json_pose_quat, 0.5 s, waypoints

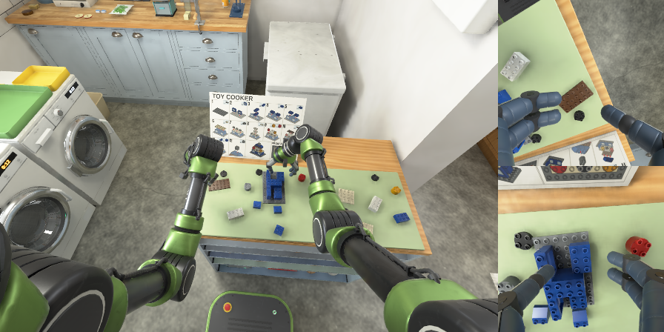R 644 -85 80, 1 -2 -100, 5 -100 2, 67, tips 0 -43 146, 12 41 147, -12 41 147. L 543 226 150, 0 0 -100, 49 87 0, 44, tips 0 31 129, 12 -30 130, -12 -30 131. Base. Camera 106 7 898, 56 5 -83, 9 -100 0
{"right": {"position": [0.644, -0.085, 0.080], "rotation": [0.008, 1.000, 0.025, 0.005], "gripper": 0.067, "thumb": [0.000, -0.043, 0.146], "index": [0.012, 0.041, 0.147], "middle": [-0.012, 0.041, 0.147]}, "left": {"position": [0.543, 0.226, 0.150], "rotation": [0.000, 0.253, 0.968, -0.002], "gripper": 0.044, "thumb": [0.000, 0.031, 0.129], "index": [0.012, -0.030, 0.130], "middle": [-0.012, -0.030, 0.131]}, "base": [0.000, 0.000, 0.000]}

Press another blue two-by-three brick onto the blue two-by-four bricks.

{"right": {"position": [0.641, -0.063, 0.081], "rotation": [0.001, 0.999, 0.033, 0.000], "gripper": 0.084, "thumb": [0.000, -0.051, 0.146], "index": [0.012, 0.050, 0.147], "middle": [-0.012, 0.050, 0.147]}, "left": {"position": [0.543, 0.227, 0.150], "middle": [-0.012, -0.030, 0.130]}}
